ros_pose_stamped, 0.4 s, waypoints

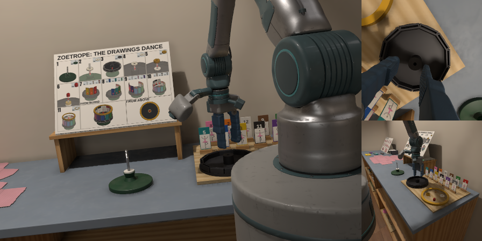R 530 147 829, -1 0 -100, -60 80 0, 45. Base. Camera -696 223 1213, 97 4 -23, 1 -99 -11
pose: {position: {x: 0.5304, y: 0.1474, z: 0.8285}, orientation: {x: 0.314, y: -0.949, z: -0.002, w: 0.002}}
gripper: {position: 0.0450}
base: {forward: 0.0000, left: 0.0000, turn_left: 0.000}

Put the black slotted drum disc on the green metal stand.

pose: {position: {x: 0.5299, y: 0.1471, z: 0.7739}, orientation: {x: 0.314, y: -0.949, z: -0.001, w: 0.002}}
base: {forward: 0.0001, left: 0.0001, turn_left: 0.000}
